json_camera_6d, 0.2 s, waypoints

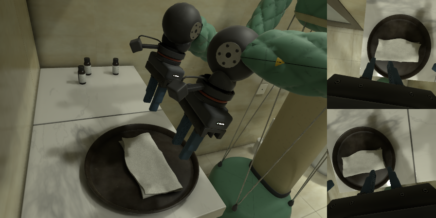R -32 -18 559, -36 83 43, -42 -55 72, 32. L 39 78 438, -37 81 46, -30 -57 77, 32. Camera 437, 14 -82 -56
{"right": {"position": [-0.032, -0.018, 0.559], "rotation": [-0.833, -0.078, -0.548, -0.421, -0.553, 0.719], "gripper": 0.032}, "left": {"position": [0.039, 0.078, 0.438], "rotation": [-0.880, -0.151, -0.451, -0.295, -0.569, 0.767], "gripper": 0.032}}

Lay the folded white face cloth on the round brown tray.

{"right": {"position": [-0.032, -0.019, 0.561], "rotation": [-0.833, -0.077, -0.548, -0.422, -0.554, 0.718], "gripper": 0.032}, "left": {"position": [0.040, 0.077, 0.440], "rotation": [-0.879, -0.157, -0.450, -0.294, -0.566, 0.771], "gripper": 0.032}}
